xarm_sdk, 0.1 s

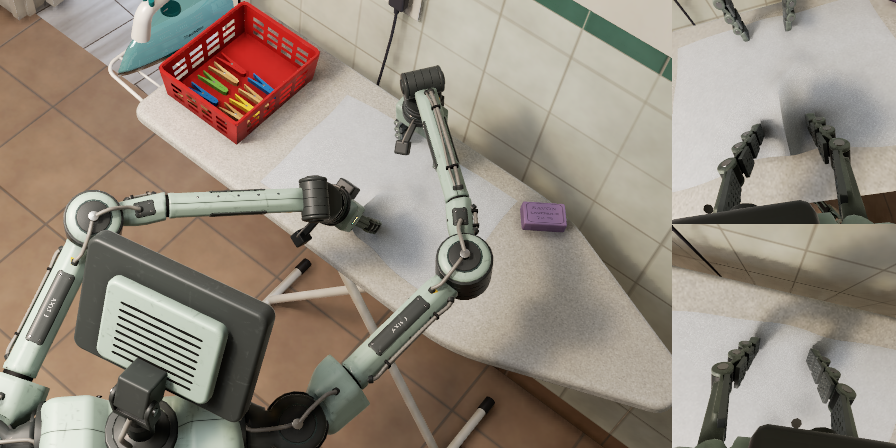R 659 -507 897, 15 -15 -98, -71 -70 0, 71. L 518 -367 900, 40 -40 -82, -71 -71 0, 63. Camera -446 -124 2397, 53 -11 -84, -10 -99 7
right.set_servo_cartesian([659.0, -506.6, 897.5, -180.0, -12.5, -45.5])
right.set_gripper_position(521)
left.set_servo_cartesian([518.0, -367.5, 900.0, -179.9, -34.6, -45.0])
left.set_gripper_position(464)

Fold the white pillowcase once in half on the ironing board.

right.set_servo_cartesian([659.4, -508.6, 891.2, -180.3, -11.9, -45.4])
right.set_gripper_position(461)
left.set_servo_cartesian([517.5, -368.6, 894.6, -179.8, -34.0, -45.2])
left.set_gripper_position(459)
